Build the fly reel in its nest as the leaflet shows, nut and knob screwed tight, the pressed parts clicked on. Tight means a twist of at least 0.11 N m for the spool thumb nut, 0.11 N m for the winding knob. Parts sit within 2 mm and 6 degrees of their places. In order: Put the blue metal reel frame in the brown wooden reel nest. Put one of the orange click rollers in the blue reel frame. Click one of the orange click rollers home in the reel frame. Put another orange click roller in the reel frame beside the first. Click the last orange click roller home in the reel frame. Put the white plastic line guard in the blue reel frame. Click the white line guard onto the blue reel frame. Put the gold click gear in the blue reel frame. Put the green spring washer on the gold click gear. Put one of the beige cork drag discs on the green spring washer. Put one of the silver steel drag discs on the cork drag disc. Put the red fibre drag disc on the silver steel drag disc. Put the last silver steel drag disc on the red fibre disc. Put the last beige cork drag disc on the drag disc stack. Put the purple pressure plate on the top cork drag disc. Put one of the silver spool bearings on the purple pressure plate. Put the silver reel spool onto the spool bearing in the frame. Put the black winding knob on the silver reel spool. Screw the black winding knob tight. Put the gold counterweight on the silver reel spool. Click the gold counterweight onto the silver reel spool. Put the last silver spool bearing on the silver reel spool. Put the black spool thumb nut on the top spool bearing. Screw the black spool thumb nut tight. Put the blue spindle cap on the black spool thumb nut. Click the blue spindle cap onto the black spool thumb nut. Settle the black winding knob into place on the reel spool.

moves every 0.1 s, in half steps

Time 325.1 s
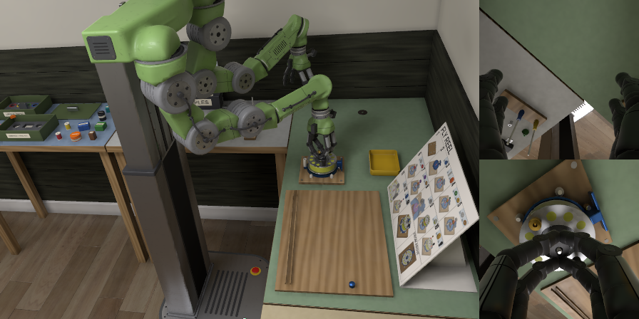C536 R542738585501599489577493437000t519495646i518507646m482506646r482494645e480672546 L532713668500600500554500416126t518574647i518426647m482426647r482574647e474675624

R497506499500612487500r500532479
R497506499500614487500t499521487m500469480r500529481
R497506499500612487500i500469479
R497506499500612487500
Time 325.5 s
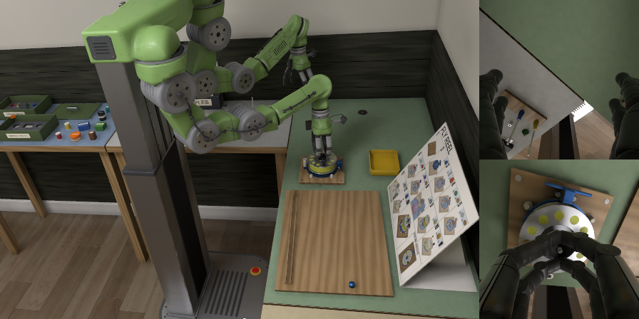C536 R542738585500599489499489401000t519498645i518505645m482504645r482496644e480675546 L532713668500600500554500416126t518574647i518426647m482426647r482574647e474675624

R497506497500612487500t499522487i500468479m500468479r500530481
R497508497500612487500
R497508497500614487500m500467478
R497506497500614487500r500531480
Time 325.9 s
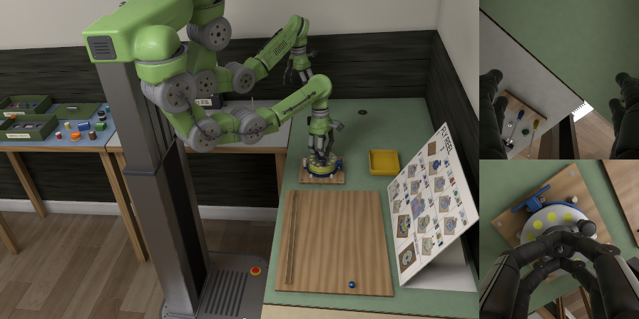C536 R543738585501599489427493432000t519498645i518505646m482505646r482496645e480678546 L532713668500600500554500416126t518574647i518426647m482426647r482574647e474675624

R497506497501612489500
R497506497501612489500
R495506497500612487500
R495506497500612487500
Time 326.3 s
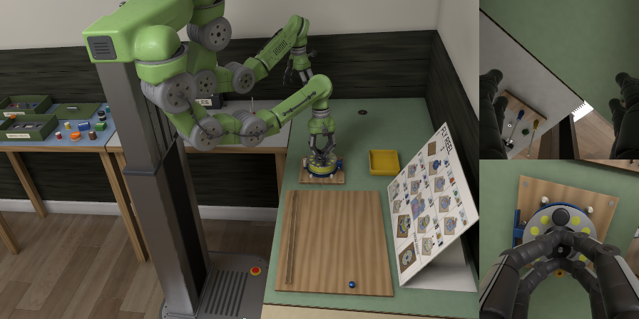C536 R543738585501599489400501504000t519497646i518506646m482505646r482495645e480681546 L532713668500600500554500416126t518574647i518426647m482426647r482574647e474675624

R495508497501612489500
R495508497501612489500
R496508499501614489500
R496508499500614487500
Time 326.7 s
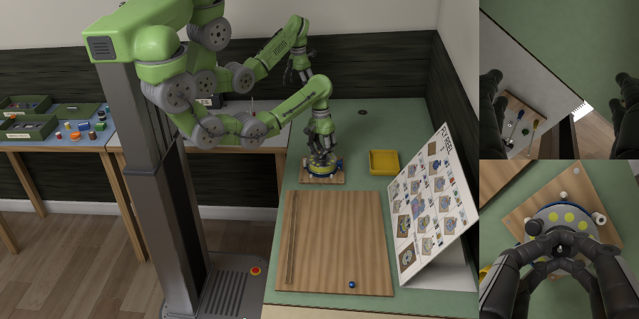C536 R543738585500599489433508574000t519498645i518504645m482505646r482495645e480683546 L532713668500600500554500416126t518574647i518426647m482426647r482574647e474675624

R497506499500612487500
R497508499502612487500r500532479
R497508499503612489500
R497508499501612489500
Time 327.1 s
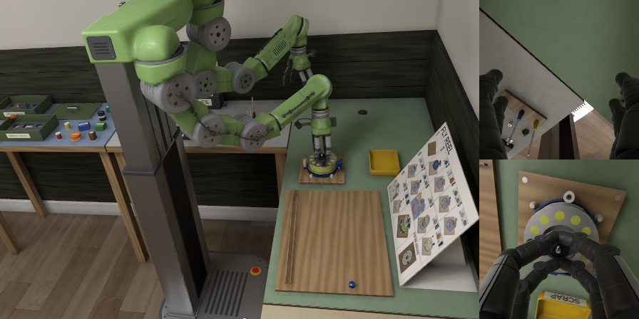C536 R542738585501599489507511599000t519496646i518504645m482505646r482495645e480685546 L532713668500600500554500416126t518574647i518426647m482426647r482574647e474675624

R497508497500612487500
R497506497500614487500
R497506497500614487500r500530480
R497506497500612487500
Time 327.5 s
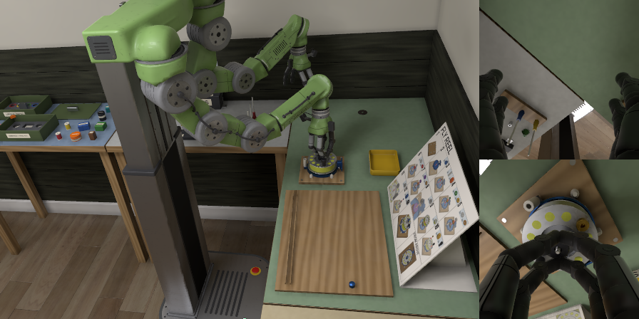C536 R543738585501599489577507564000t519496646i518505646m482504645r482496645e480686547 L532713668500600500554500416126t518574647i518426647m482426647r482574647e474675624

R495506497500612487500
R495506497503612489500
R495502497501588491500t500521487i500470481m500470481r500528482
R496494499501546496500t500509494i500485491m500485491r500514492
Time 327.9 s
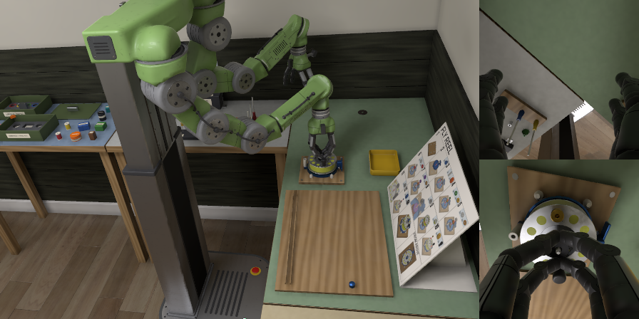C536 R543738585501599489600499496000t519496646i518505646m482505646r482496645e480687546 L532713668500600500554500416126t518574647i518426647m482426647r482574647e474675624

R496492499499516498500t499495500i500502499m500502499r500496500
R496492499t499490500i500509500m500509500r500490501
Ri500509501
hold
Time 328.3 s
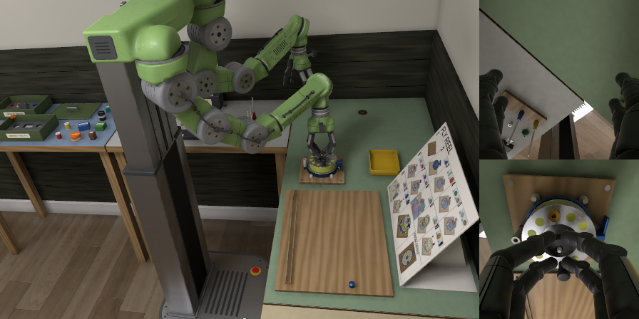C536 R542737585501599489599498490005t518489646i518510645m482510646r482490646e480687547 L533713668500600500554500416126t518574647i518426647m482426647r482574647e474675624

hold
R499498498501456504500t500504500i500496500m500496500r500504500
R499498498501412510500
R497500499500392513500m500495500
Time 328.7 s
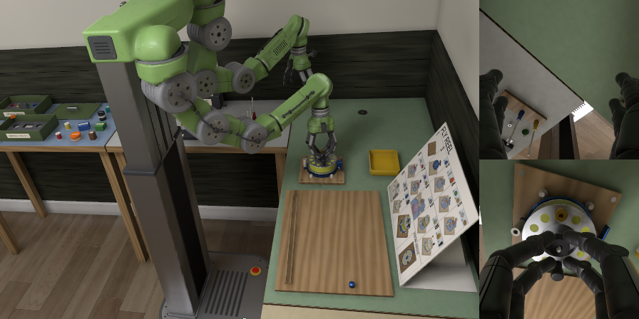C536 R542737585500599490598502520007t518489646i518511646m482511646r482489646e480686546 L533713668500600500554500416126t518574647i518426647m482426647r482574647e474675624

R497498499499390511500t500504500i500496500m500495500r500504500
R497498499499390511500i500496500m500495500r500504500
R497498499499390511500t500504500i500496500m500495500r500504500
R497500499500390513500i500498500m500499500r500502500
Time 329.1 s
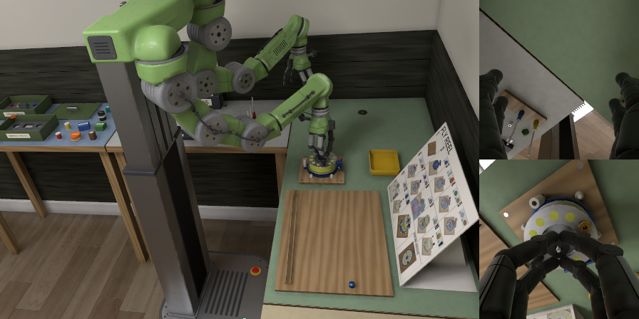C536 R542737585501599489554509584000t518493646i518507646m482507647r482492647e480685546 L532713668500600500554500416126t518574647i518426647m482426647r482574647e474675624

R497498499500390513500t500506498i500491496m500490496r500509496
R499498498499392511500t500514493i500479489m500478488r500521489
R499498498499390511500t500516492i500476487m500476486r500524487
R497498499499390511500t500508496i500487494m500486493r500514494
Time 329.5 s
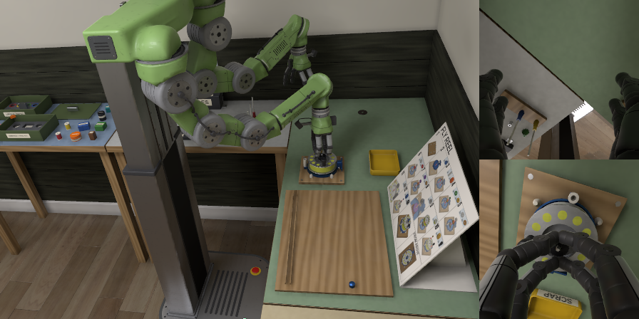C536 R543737585500599489477510597000t518495646i518505646m482504646r482494646e480684546 L533713668500600500554500416126t518574647i518426647m482426647r482574647e474675624

R497498499499390511500t500501499i500497499m500496498r500504498
R497500499500390513500m500497498
R497498499500390513500t500501499r500504498
R497498499499392511500i500497498r500504498
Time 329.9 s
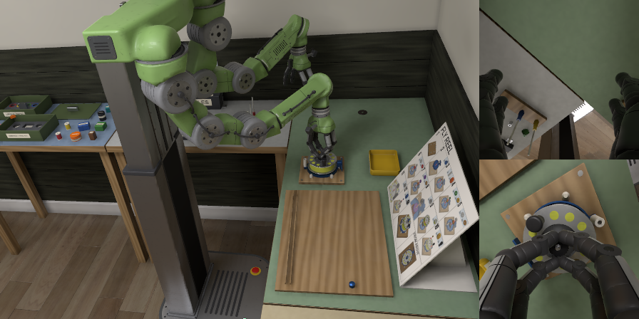C536 R542737585500599489420506559000t518493646i518506646m482506646r482493646e480682546 L532713668500600500554500416126t518574647i518426647m482426647r482574647e474675624

R497498499501392510500
R497500499499390511500
R499498496499390511500m500496498
R497500497499390511500
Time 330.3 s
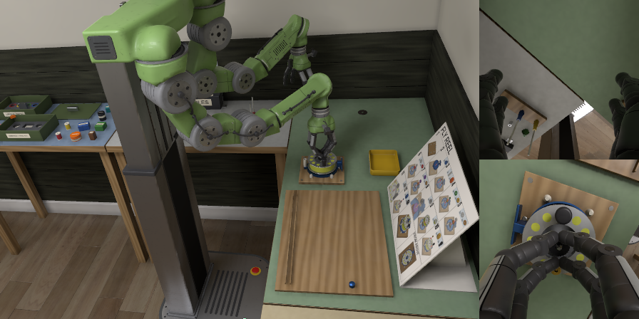C536 R543737585500599489403498475000t518493646i518506646m482506646r482493646e480680546 L532713668500600500554500416126t518574647i518426647m482426647r482574647e474675624

R497498499500390513500
R497498499500390513500r500503498
R497498499501390510500
R497500499501390510500
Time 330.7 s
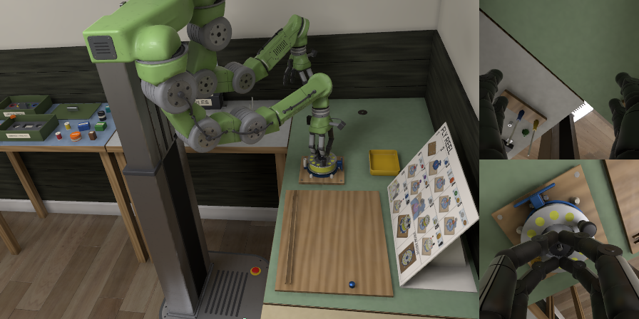C536 R542737585500599489451491413000t518493646i518506646m482506646r482493646e480677546 L533713668500600500554500416126t518574647i518426647m482426647r482574647e474675624

R497498499499390511500
R497498499499390511500
R497498499500390513500t500502499i500496499
R497498499500392513500
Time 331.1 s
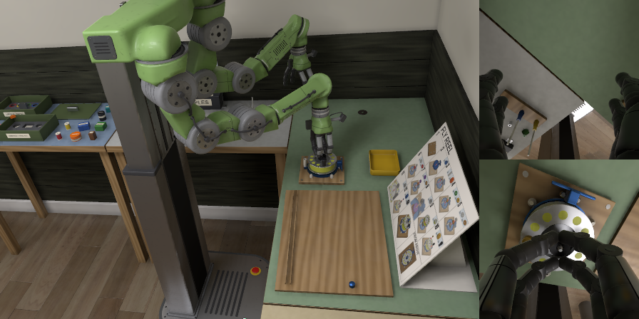C536 R542737585500599489529490405000t518493646i518507646m482506646r482493646e480674546 L532713668500600500554500416126t518574647i518426647m482426647r482574647e474675624

R497498499501392510500
R497500497501390510500t500503499
R499500496499396511500m500497499
R499506498500434506500r500504499
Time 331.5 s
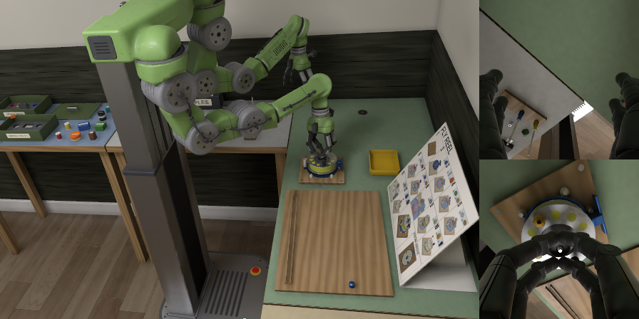C536 R542737585500599489588495452000t518493646i518506646m482505646r482493646e480671546 L532713668500600500554500416126t518574647i518426647m482426647r482574647e474675624

R499514498501482502500
R497512497501540496500
R495508497499586492500t500510495i500486493m500487493r500515493
R497506499501608489500t500518490i500474485m500474485r500525485
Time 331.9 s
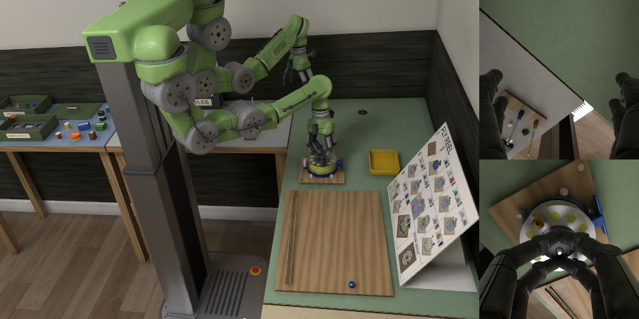C536 R543738585501599490583494445000t518493646i518506646m482506646r482494645e480673546 L532713668500600500554500416126t518574647i518426647m482426647r482574647e474675624

R497506499501612489500t500523486i500468478m500467478r500531479
R497506499501612489500r500531480
R497506499500612487500t500520488i500471480
R497506499500612487500
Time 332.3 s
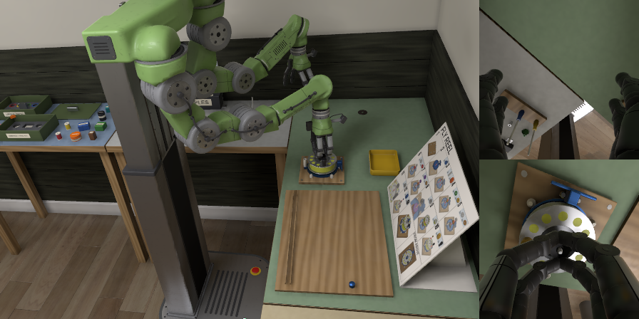C536 R543738585500599490519490402000t518496645i518503645m482505645r482495644e480676546 L532713668500600500554500416126t518574647i518426647m482426647r482574647e474675624

R497506497500612487500
R497506497500612487500t500521488i500470480m500467479r500531481
R497506497500614487500
R497506497501614489500
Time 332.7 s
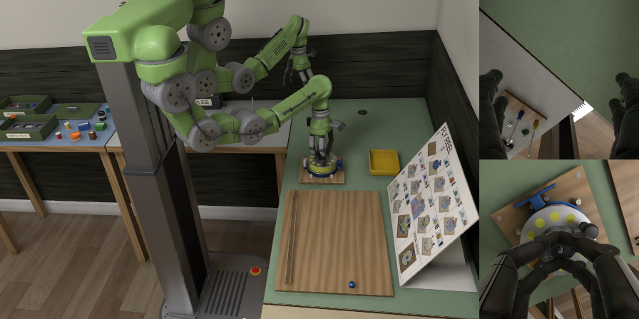C536 R543738585501599490435493425000t518496645i518503645m482505645r482496644e480679546 L532713668500600500554500416126t518574647i518426647m482426647r482574647e474675624

R497506497501612489500t500521487
R495506497501612489500
R495506497498614488500
R496506499499614490500r500531480
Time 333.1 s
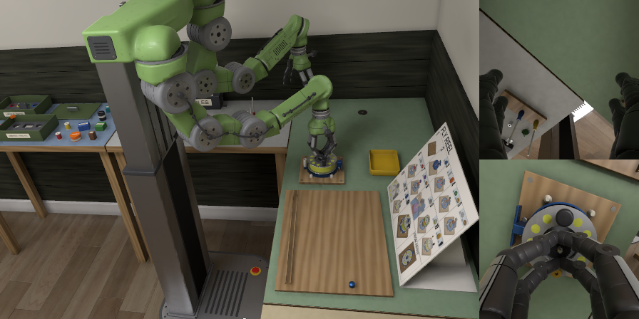C536 R543738585501599490400500494000t518495646i518504645m482505645r482496645e480681546 L532713668500600500554500416126t518574647i518426647m482426647r482574647e474675624

R496506499501612489500
R496506499501612489500
R496506499499612490500
R496506499499612490500
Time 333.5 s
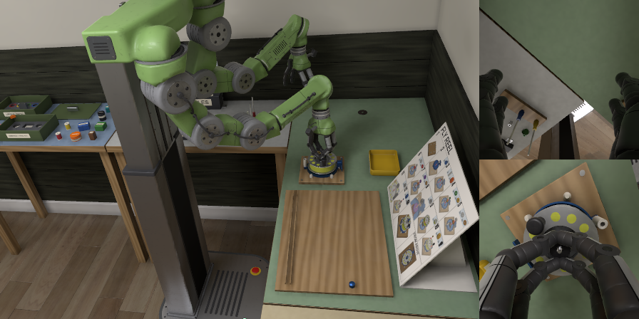C536 R543738585500599490426507567000t518494646i518503645m482505645r482496645e480683546 L532713668500600500554500416126t518574647i518426647m482426647r482574647e474675624

R496506499500612487500
R497506499500612487500
R497506499501614489500
R497506499501614489500
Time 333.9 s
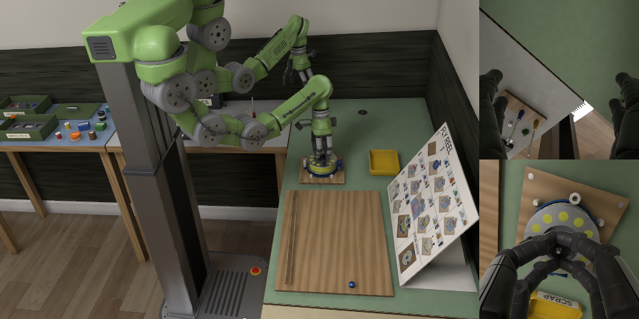C536 R543738585500599489497511599000t518494646i518503644m482505645r482495645e480685546 L532713668500600500554500416126t518574647i518426647m482426647r482574647e474675624

R497506499500612487500
R497506499500612487500
R497506499500612487500
R497506497500612487500
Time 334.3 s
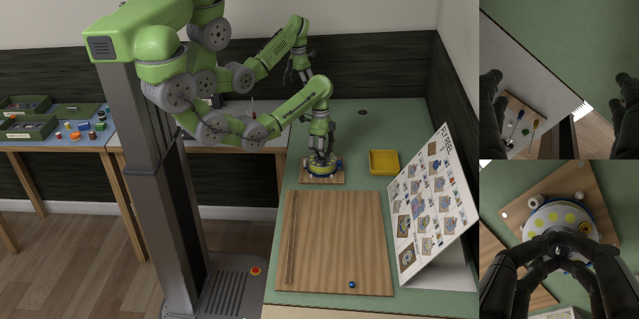C536 R543738585500599489562508578000t518494646i518503644m482505646r482495645e481686546 L532713668500600500554500416126t518574647i518426647m482426647r482574647e474675624

R497506497500612487500
R497506497500614487500m500467478
R497504499501606489500i500471481
R496498499500568494500t500516491i500480488m500476486r500523487
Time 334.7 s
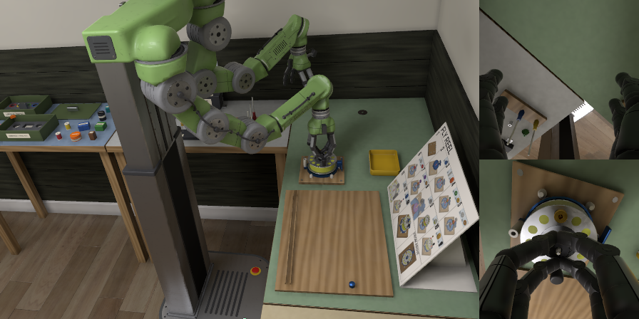C536 R543739585500599489600500502000t518494646i518503644m482505646r482495645e481687547 L532713668500600500554500416126t518574647i518426647m482426647r482574647e474675624

R496490499501528497500t500503497i500497497m500494496r500505496
Rt500493501i500509502m500508501r500492501
Rt500492501i500510502m500509501r500491501
hold
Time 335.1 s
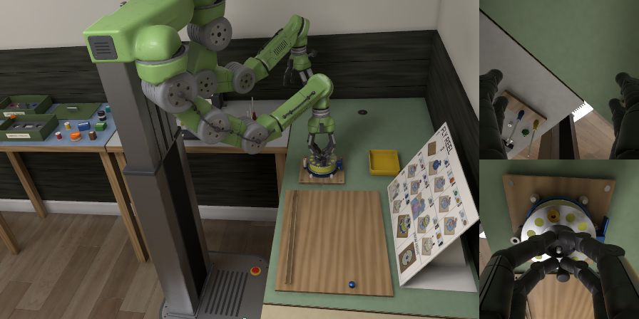C536 R543738585500599490599499490005t518488646i518510646m482510646r482490646e480687546 L533713668500600500554500416126t518574647i518426647m482426647r482574647e474675624

hold
R497498499499456504500t500503500i500498500m500497500r500502500
R497498499499412509500t500505500i500495500m500494500r500504500
R497498499499392511500t500505500r500504500
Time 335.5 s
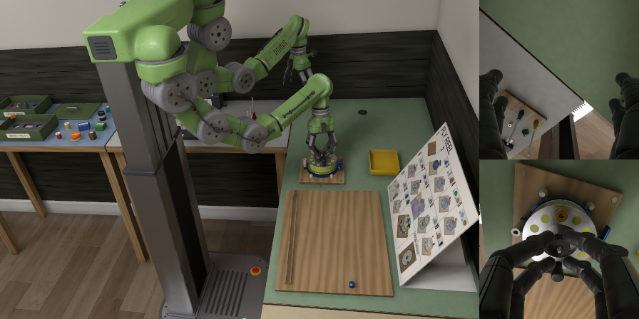C536 R542737585500599489598502520007t518489647i518511646m482511647r482488646e480686547 L532713668500600500554500416126t518574647i518426647m482426647r482574647e474675624

R497498499499392511500t500505500i500495500m500494500r500504500
R497498499499390511500t500505500i500495500m500495500r500505500
R497498499499390511500t500504500i500495500
R497498499500390513500t500501499i500498499m500497499r500501499
